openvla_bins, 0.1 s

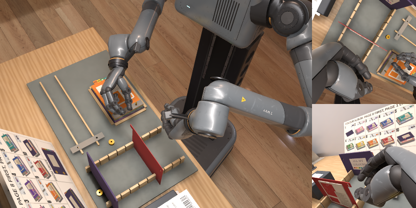R -99 13 1131, 46 89 6, -73 42 -54, 13, tips 17 32 124, 25 62 124, 6 62 124, -13 41 67. L 32 20 995, -32 -55 77, 11 -83 -54, 5, tips 17 -36 124, 24 -58 124, 6 -58 124, -14 -58 121. Camera 1091, 6 -56 -83

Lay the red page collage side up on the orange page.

129 131 128 125 136 129 36 128 128 128 128 128 128 128 128 128 128 128 128 128 128 128 128 128 128 14 128 128 128 128 128 128 128 128 128 128 128 128
